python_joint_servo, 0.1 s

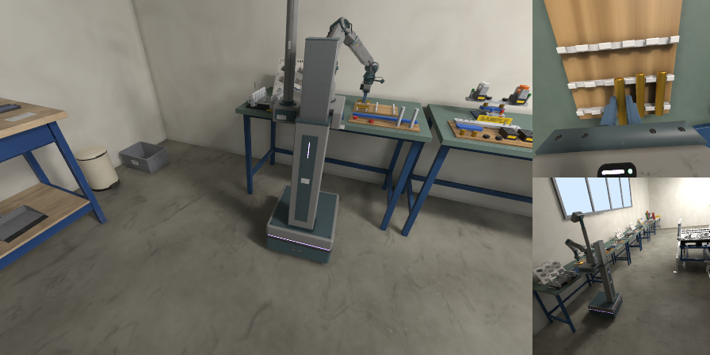R joints 0 62 -41 91 52 48 31, 562 -258 50, 0 0 -100, -100 8 0, 15. Torso joints 610. Base. Camera -1295 -133 569, 78 26 -57, 31 -95 0
arm.servo_j([0.004, 1.087, -0.720, 1.584, 0.911, 0.835, 0.548])
arm.gripper.move(0.015)
torso.move(0.610)
base.move(0.000, 0.000, 0.000)

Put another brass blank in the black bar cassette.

arm.servo_j([-0.039, 1.006, -0.789, 1.611, 0.867, 0.908, 0.569])
arm.gripper.move(0.000)
